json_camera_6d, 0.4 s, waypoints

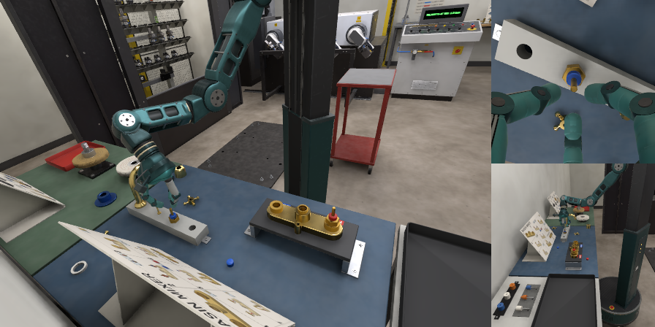R -232 111 714, 10 84 54, -81 -24 53, 28, tips 0 -23 153, 19 11 152, -19 11 153. Base. Camera 568, -10 -84 -54
{"arm": {"position": [-0.232, 0.111, 0.714], "rotation": [-0.574, 0.492, -0.655, -0.813, -0.241, 0.530], "gripper": 0.028, "thumb": [0.000, -0.023, 0.153], "index": [0.019, 0.011, 0.152], "middle": [-0.019, 0.011, 0.153]}, "base": [0.000, 0.000, 0.000]}

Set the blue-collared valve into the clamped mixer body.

{"arm": {"position": [-0.230, 0.128, 0.724], "rotation": [-0.574, 0.492, -0.655, -0.813, -0.241, 0.530], "gripper": 0.015, "thumb": [0.000, -0.014, 0.153], "index": [0.013, 0.008, 0.153], "middle": [-0.013, 0.007, 0.153]}, "base": [0.000, 0.000, 0.000]}
